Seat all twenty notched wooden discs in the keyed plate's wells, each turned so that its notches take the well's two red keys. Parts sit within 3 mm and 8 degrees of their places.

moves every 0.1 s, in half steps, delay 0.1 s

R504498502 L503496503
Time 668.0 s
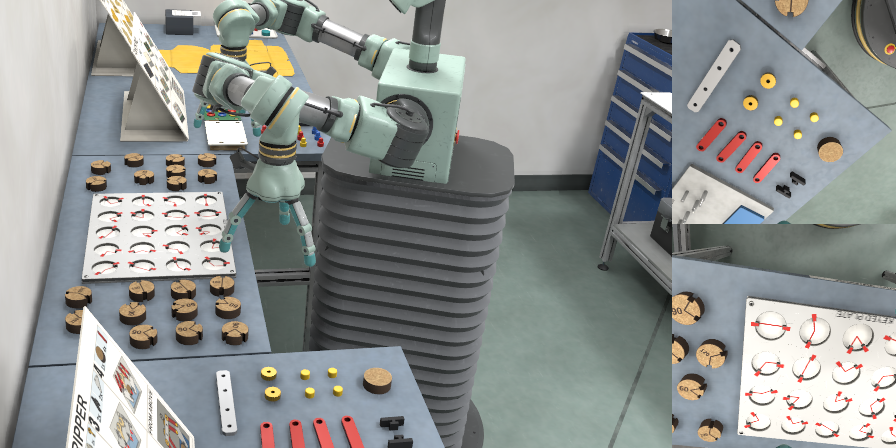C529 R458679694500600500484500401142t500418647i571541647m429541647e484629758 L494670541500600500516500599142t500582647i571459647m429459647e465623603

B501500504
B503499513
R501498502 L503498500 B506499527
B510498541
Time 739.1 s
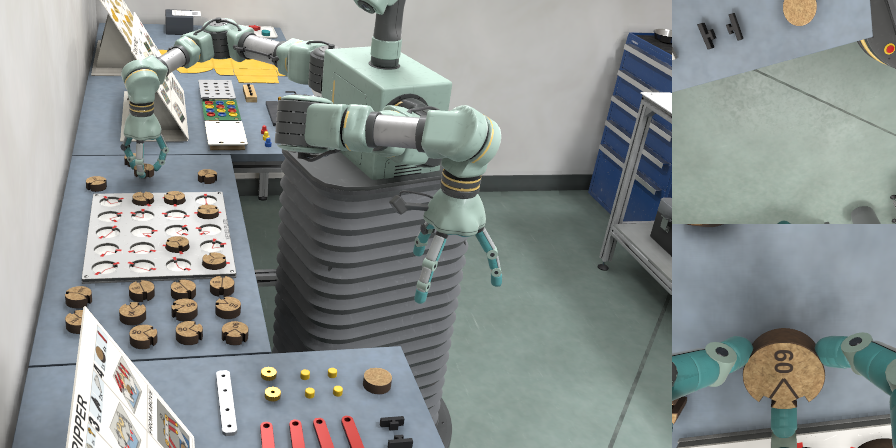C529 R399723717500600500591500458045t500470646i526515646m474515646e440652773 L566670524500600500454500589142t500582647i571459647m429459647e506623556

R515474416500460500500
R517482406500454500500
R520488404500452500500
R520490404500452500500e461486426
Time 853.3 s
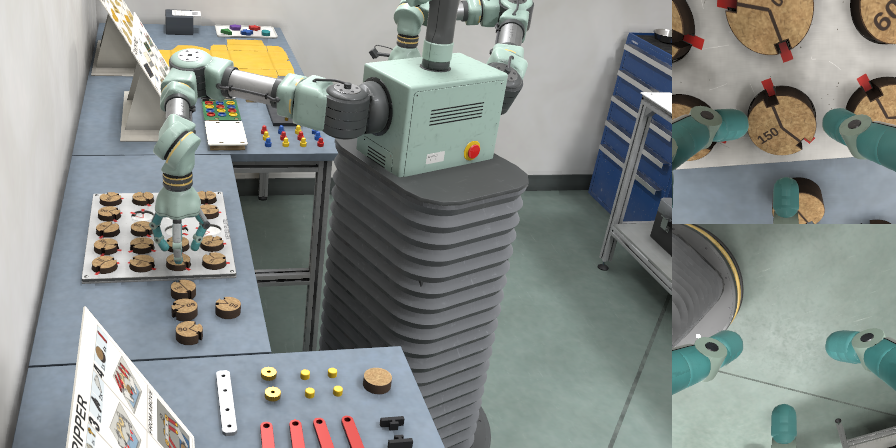C529 R564691795500600500566500575059t500462647i533519647m467519646e635626796 L442721613500600500579500561055t500536646i530483646m468483646e435647679

L575490418
L578494415i501499500
L579496417t500501501
L577502418
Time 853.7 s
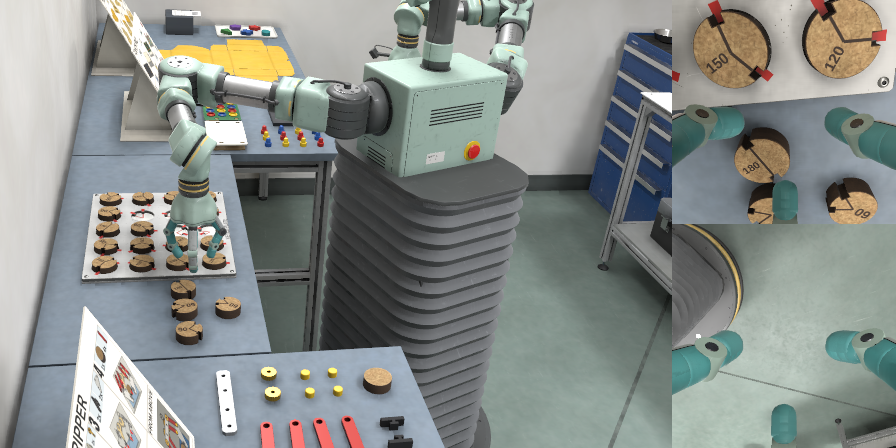C529 R564690795500600500566500575059t500462647i533519647m467519646e635626796 L454719600500600500580500560059t500537646i532481646m467482646e432649662

L576508422m500499500
L568512429
L559512434
L550514444
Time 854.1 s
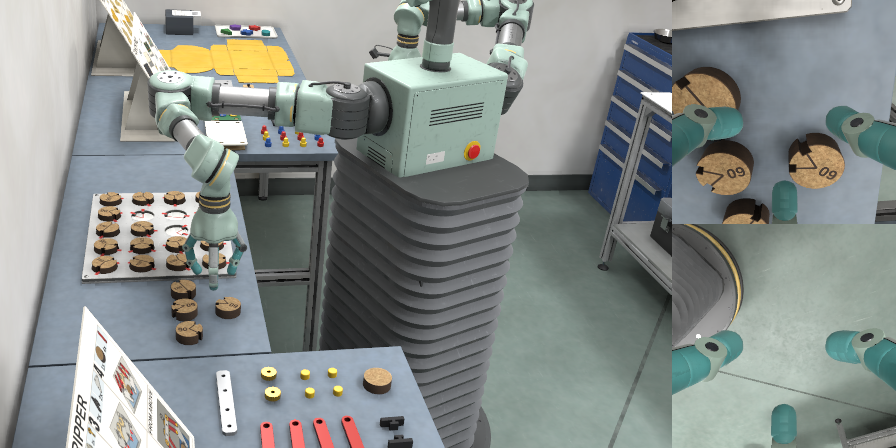C529 R564690795500600500566500575059t500462647i533519647m467519646e635626796 L465720588500600500580500560060t500538647i532481646m467481646e431652645

L540518455
L525520471
L513518484
L505512493
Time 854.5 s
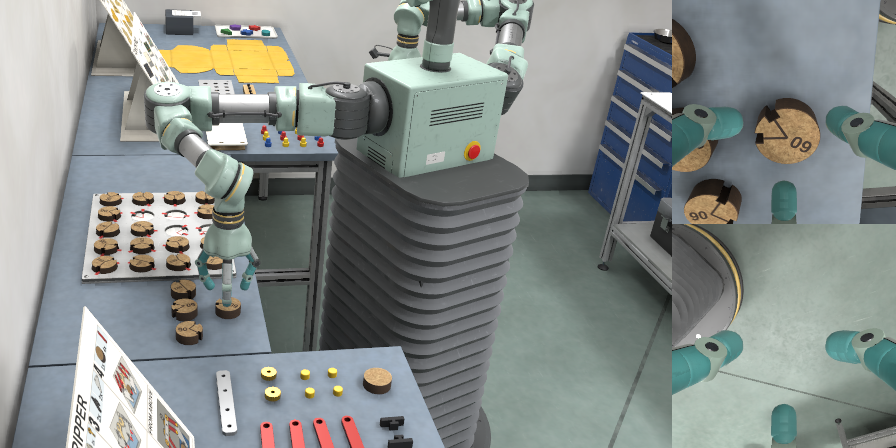C529 R564690795500600500566500575059t500462647i533519647m467519646e635626796 L471724581500600500580500560060t500538647i532481646m467481646e432653636

hold
hold
L503498500
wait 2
L502502499
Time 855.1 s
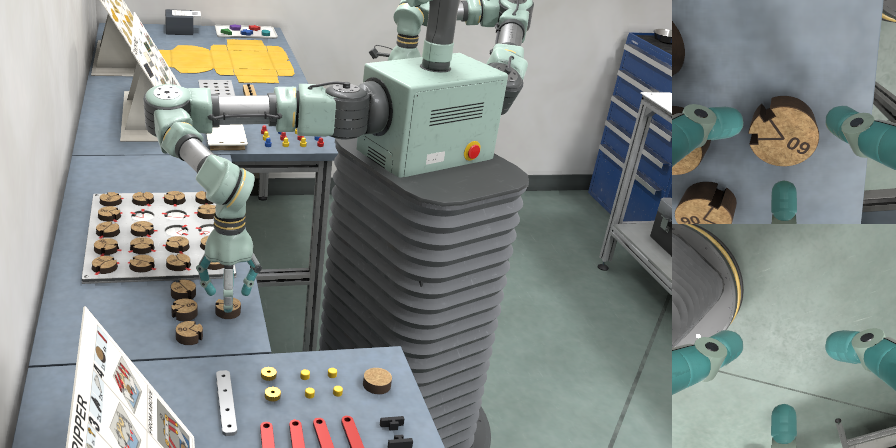C529 R564690795500600500566500575059t500462647i533519647m467519646e634626796 L471725580500600500580500560060t500538647i532481646m467481646e433654636

L502506496e500510503
L502514493
L502518493
L502516496
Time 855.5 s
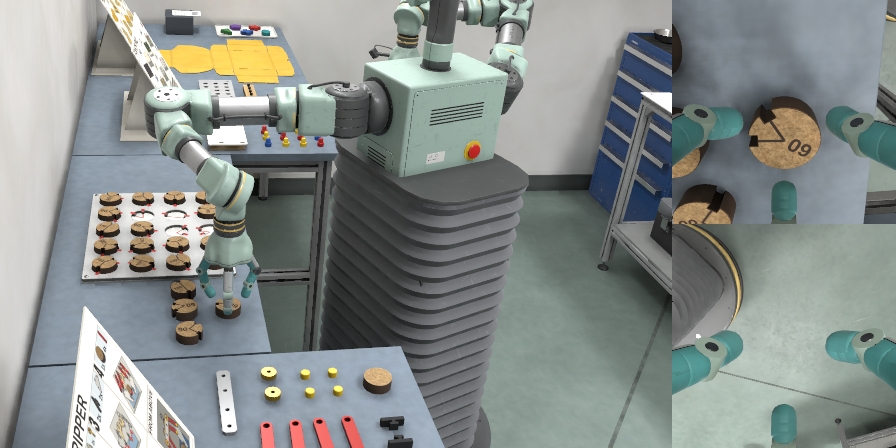C529 R564690795500600500566500575059t500462647i533519647m467519646e634626796 L471727580500600500580500560060t500538647i532481646m467481646e433655635

L503512500
L503508500
L503506500
hold
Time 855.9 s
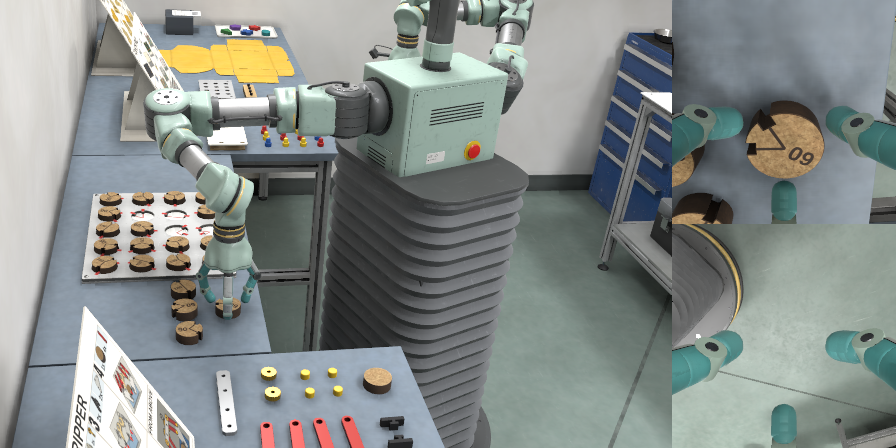C529 R564690795500600500566500575059t500462647i533519647m467519646e634626796 L471729580500600500580500560060t500538647i532481646m467481646e433656635

hold
hold
Lt500495500i497502501m503502501
Lt500487500i490506501m510506501
Lm510506500
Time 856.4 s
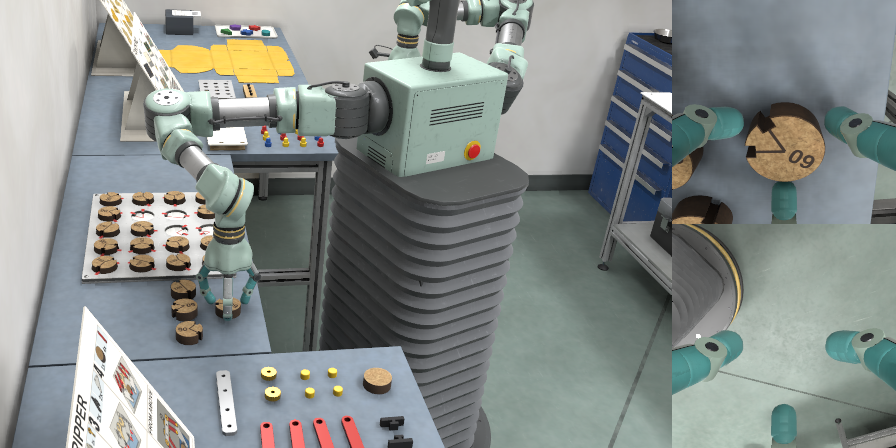C529 R564690795500600500566500575059t500462647i533519647m467519646e634626796 L471730580500600500580500560052t500533647i530483647m470483647e433656635

Lt500496499i496502499m504502499
Lt500494497i492505496m509505496
L502498499t500489495i485509493m515509493
Lt500486495i483510493m517510493
Lt500487495
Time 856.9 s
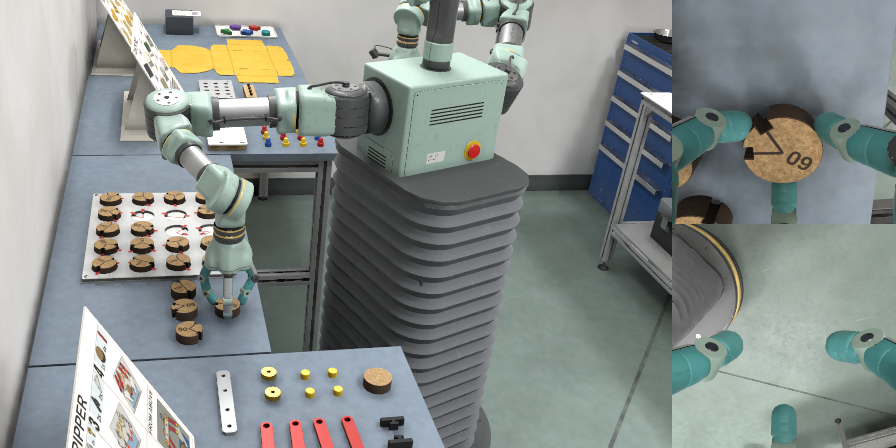C529 R564690795500600500566500575059t500462647i533519647m467519646e634626796 L471730580500600500580500560045t500529646i527485646m473485646e433656635

hold
hold
L502486499
L503474500
